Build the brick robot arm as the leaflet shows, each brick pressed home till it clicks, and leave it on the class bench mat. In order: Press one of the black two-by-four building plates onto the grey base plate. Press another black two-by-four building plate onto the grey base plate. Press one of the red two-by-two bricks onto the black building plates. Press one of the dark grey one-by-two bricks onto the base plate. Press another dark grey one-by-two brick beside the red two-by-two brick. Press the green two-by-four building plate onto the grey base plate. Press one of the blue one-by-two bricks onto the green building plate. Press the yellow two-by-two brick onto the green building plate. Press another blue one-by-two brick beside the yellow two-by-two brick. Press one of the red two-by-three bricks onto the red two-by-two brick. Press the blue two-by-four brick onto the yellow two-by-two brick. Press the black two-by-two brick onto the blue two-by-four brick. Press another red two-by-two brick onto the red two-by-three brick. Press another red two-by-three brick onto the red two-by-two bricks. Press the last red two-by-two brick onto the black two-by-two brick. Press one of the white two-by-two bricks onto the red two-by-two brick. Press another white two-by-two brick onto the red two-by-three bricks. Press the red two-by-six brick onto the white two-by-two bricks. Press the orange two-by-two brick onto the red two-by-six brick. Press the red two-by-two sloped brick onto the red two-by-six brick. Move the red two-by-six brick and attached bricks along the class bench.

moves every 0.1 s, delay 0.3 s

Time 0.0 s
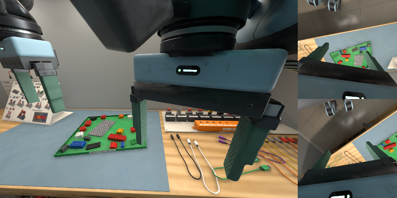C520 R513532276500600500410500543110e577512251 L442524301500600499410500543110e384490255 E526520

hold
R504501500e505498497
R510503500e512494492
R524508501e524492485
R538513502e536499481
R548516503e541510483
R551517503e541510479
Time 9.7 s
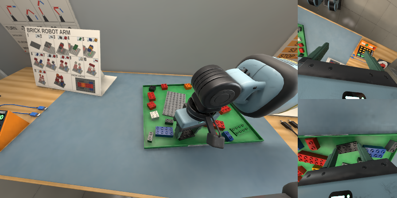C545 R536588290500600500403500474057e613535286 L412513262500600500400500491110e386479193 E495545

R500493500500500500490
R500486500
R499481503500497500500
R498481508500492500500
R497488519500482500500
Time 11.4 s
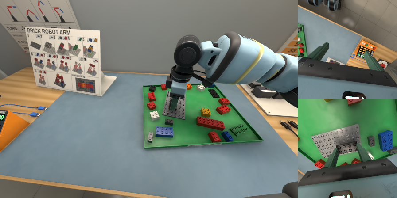C545 R529582322500600500473500404057e600535293 L412513262500600500400500491110e386479193 E495545

R501503500
hold
R500501500
hold
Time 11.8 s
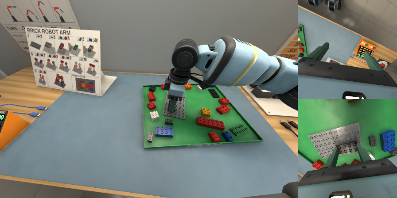C545 R529584322500600500473500404057e600536293 L412513262500600500400500491110e386479193 E495545

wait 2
R499501499
R499502499500499500500
R499503500
R498504501
hold
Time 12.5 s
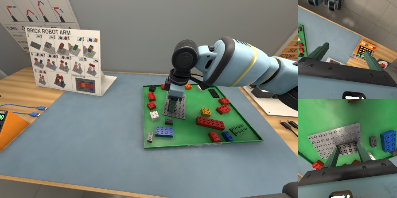C545 R528585322500600500473500404057e600536293 L412513262500600500400500491110e386479193 E495545

R499501500
R500501500
R500502501
R500508501
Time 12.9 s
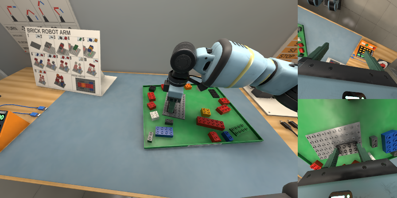C545 R528586322500600500474500403057e599537293 L412513262500600500400500491110e386479193 E495545

R500515500
R501517500
hold
R501507500
R501500500
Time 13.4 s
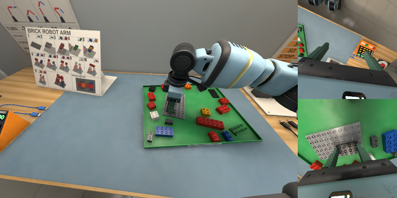C545 R528587322500600501474501403057e599538294 L412513262500600500400500491110e386479193 E495545

R501498500
hold
hold
hold
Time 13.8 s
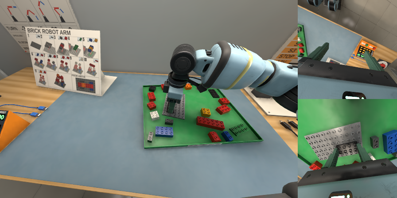C545 R528587322500600500474500403057e599538293 L412513262500600499400500491110e386479193 E495545

R500500500501500500510
R500500500501500500507
hold
hold
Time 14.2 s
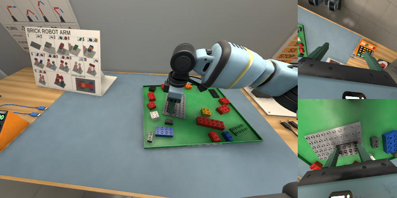C545 R528587322500600500474500403057e599538293 L412513262500600500400500491110e386479193 E495545

R500499500
R500493500
R502486501500500500497e501490499
R510485504500499500500
R522487509499497500500
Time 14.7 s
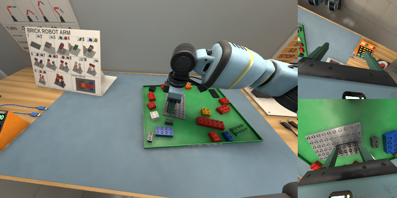C545 R528586322500600501474501403064e599537293 L412513262500600500400500491110e386479193 E495545

R537492516499495500500
R549498520500494500500
R556501522500494500500e531502482
R556500524500493500500e526499483
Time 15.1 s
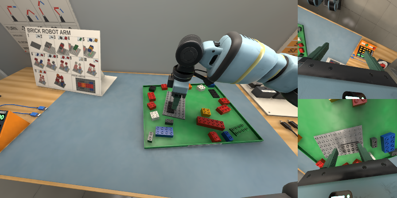C545 R535580325500600500477500403061e605534290 L412513262500600500400500491110e386479193 E495545

R556499524501493500500e523500484
R556500523501493499500e519501486
R556500523500493499500e515501488
R554500523500494500500e510500492
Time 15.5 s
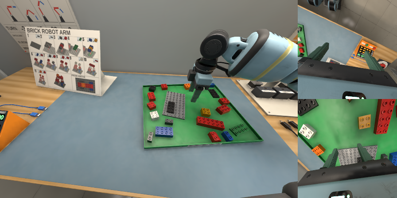C545 R559580335499600500487500401061e617535283 L412513262500600500400500491110e386479193 E495545

R547502520500495500500
R536504515501495499500
R520508508
R507510503
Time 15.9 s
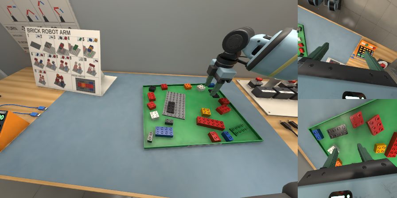C545 R582580345499600500496500400061e622536279 L412513262500600500400500491110e386479193 E495545

R501508501500500500500
R500505500
R499502500
hold
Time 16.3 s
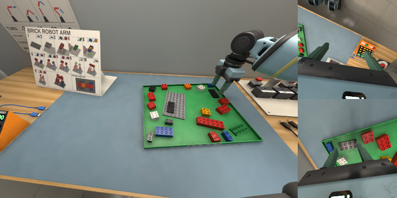C545 R590584348500600500500500400061e623537278 L412513262500600500400500491110e386479193 E495545

hold
R499504499
R498508498500499500500
R499511499
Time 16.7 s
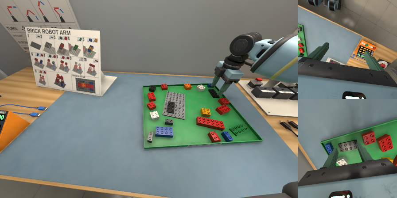C545 R590584348500600500500500400061e623538278 L412513262500600500400500491110e386479193 E495545

R500510500
R500507500
R500503500500500500460
R500501500500500500460
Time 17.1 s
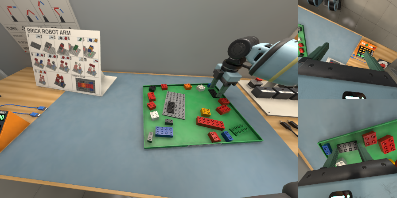C545 R590588347500600500501500400061e623539278 L412513262500600500400500491110e386479193 E495545

R500502500500500500460
R500501500500500500490
R500500500500500500490
R500494500500500500490
R498485499
R489476494500502500500
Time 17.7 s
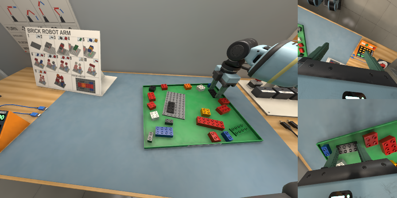C545 R590589347500600500501500400057e623540278 L412513262500600500400500491110e386479193 E495545

R476473487500504500500e498487501
R461481478500506500500e497489502
R449493471499507500500e494495505
R444499468499508500500e490500509
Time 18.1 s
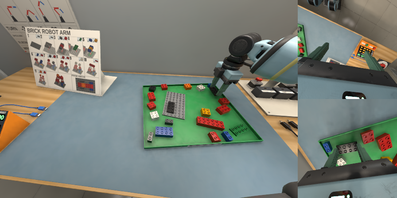C545 R586582345500600500498500400057e623536278 L412513262500600499400500491110e386479193 E495545

R442500468499509500500e485498512
R441500468500509500500e480497515
R443501469500509501500e479497515
R452504473499507501500
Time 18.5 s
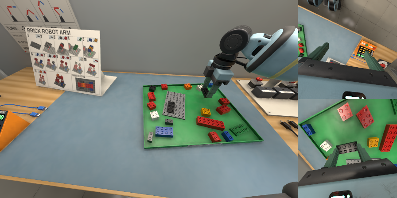C545 R564577333501600500487501401057e619534281 L412513262500600499400500491110e386479193 E495545

R463505479499505501500
R476509488500503500500
R487512496500502500500
R495510500
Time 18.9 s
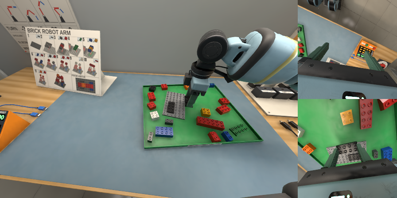C545 R542579321500600500476500403057e610534288 L412513262500600499400500491110e386479193 E495545

R499506501
R500503500
R500502500
R500502500
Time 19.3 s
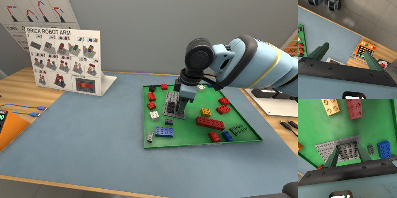C545 R537583319500600500473500404057e607536289 L412513262500600499400500491110e386479193 E495545

hold
hold
hold
R499502502
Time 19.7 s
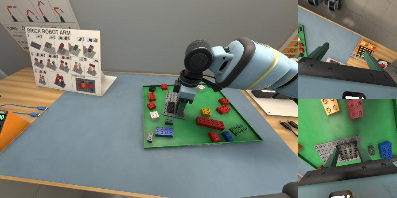C545 R537584319500600500473500404057e607536289 L412513262500600500400500491110e386479193 E495545

R498505504500499500500
R498506503
R498505502
hold
R500501501
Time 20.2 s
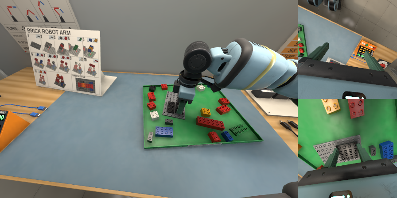C545 R536585320500600500474500403057e607537290 L412513262500600500400500491110e386479193 E495545

R500501500
R500502499
R500509499
R500515500
R500517500
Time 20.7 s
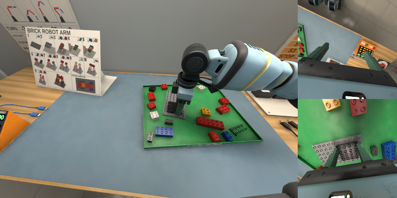C545 R536586320500600500474500403057e606537290 L412513262500600500400500491110e386479193 E495545

hold
R500508500
R501502500
R500500500
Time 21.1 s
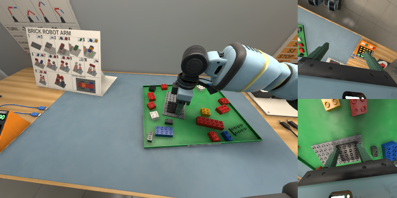C545 R536587321500600501474501403057e606538291 L412513262500600500400500491110e386479194 E495545

Re500496500
R500500499
hold
hold
